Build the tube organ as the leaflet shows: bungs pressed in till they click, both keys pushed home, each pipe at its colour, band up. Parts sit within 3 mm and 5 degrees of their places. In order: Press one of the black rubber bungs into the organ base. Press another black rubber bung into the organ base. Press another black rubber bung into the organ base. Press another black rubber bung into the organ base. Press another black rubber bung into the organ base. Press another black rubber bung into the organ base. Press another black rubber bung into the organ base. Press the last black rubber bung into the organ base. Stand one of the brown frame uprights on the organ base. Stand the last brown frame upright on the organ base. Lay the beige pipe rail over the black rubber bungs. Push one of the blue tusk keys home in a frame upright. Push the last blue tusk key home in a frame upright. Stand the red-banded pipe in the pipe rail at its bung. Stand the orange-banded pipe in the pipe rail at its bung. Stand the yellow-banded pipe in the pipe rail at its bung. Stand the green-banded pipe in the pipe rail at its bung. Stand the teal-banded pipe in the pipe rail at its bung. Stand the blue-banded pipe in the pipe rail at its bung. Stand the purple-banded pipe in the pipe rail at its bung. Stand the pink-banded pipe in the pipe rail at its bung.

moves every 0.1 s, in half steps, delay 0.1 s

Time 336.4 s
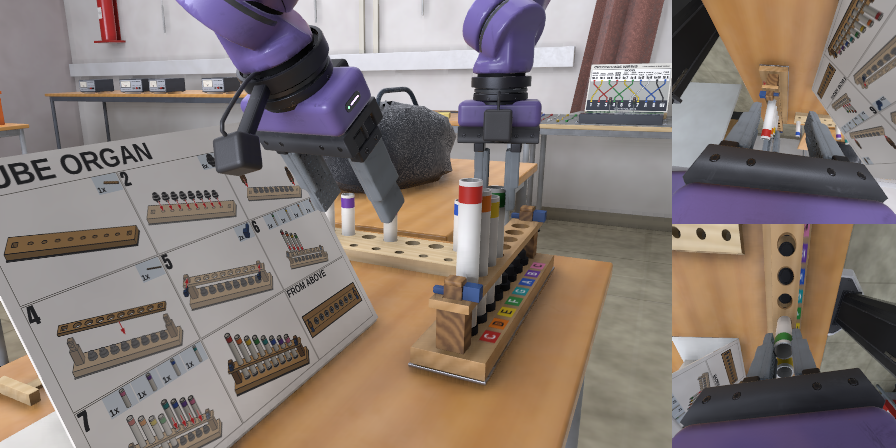C515 R551545429500600499596500471024e597448486 L506530377537582544423501564061e504460274

R499504497
R500506500
R500506500
R500508500
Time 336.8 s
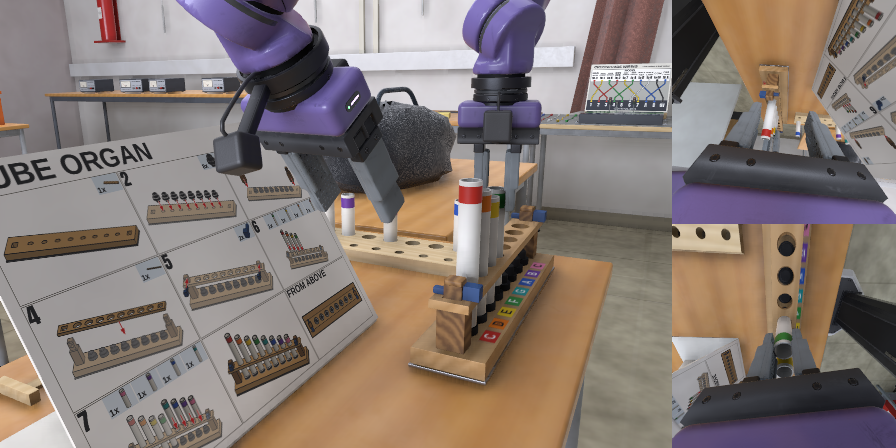C515 R551545429500600499596500471024e597448486 L506530377537582544423501564061e504460274

R500510500
hold
R500500500
hold
hold
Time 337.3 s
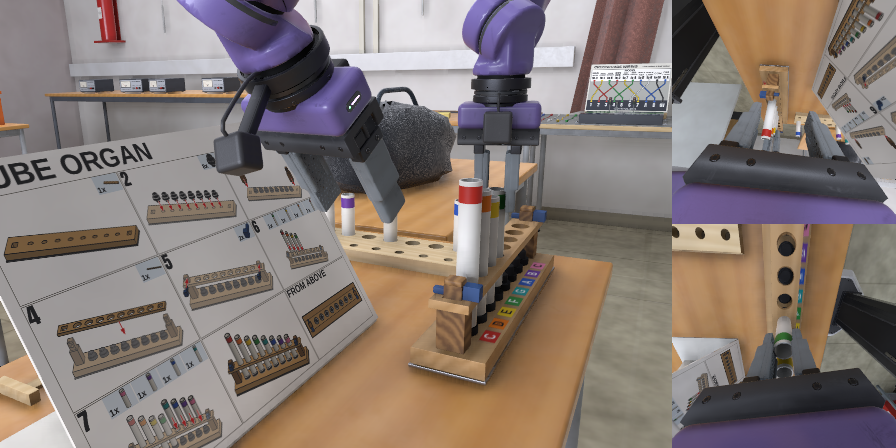C515 R551545429500600499596499471024e597448485 L506530377537582544423500564061e504460274

hold
hold
hold
hold
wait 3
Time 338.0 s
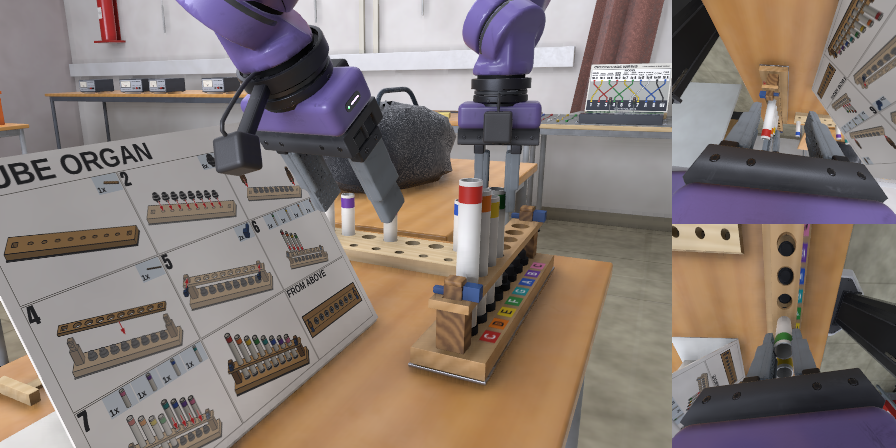C515 R551545429500600499596499471024e597448486 L506530377537582544423501564061e504460274

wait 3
R502498501
R502500501
hold
R500502500
R500504500
R498504499
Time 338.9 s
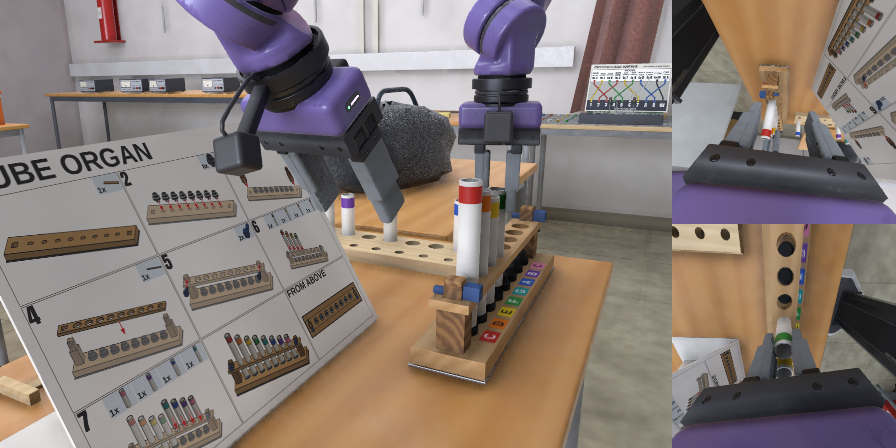C515 R551545429500600499596500471024e597448486 L506530377537582544423501564061e504460274

R498506499
R500506500
R500508500
R503508499
